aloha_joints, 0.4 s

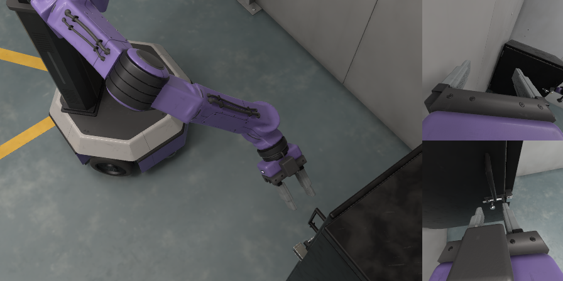R joints 104 44 29 83 22 58 -71, 633 -488 753, 57 -56 -60, -70 -71 0, 44. L joints 115 98 65 119 101 7 -12, 577 356 1066, 91 -40 -8, -39 -92 9, 94. Torso joints 675. Camera 508 -902 1959, -8 40 -91, 99 15 -2
[2.016, 1.702, 1.131, 2.072, 1.760, 0.124, -0.207, 1.00, 1.820, 0.762, 0.501, 1.447, 0.383, 1.006, -1.232, 0.47, 0.675]

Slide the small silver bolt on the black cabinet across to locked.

[2.017, 1.703, 1.129, 2.072, 1.765, 0.124, -0.212, 1.00, 1.464, 0.598, 0.600, 0.977, 0.486, 0.774, -1.162, 0.47, 0.675]
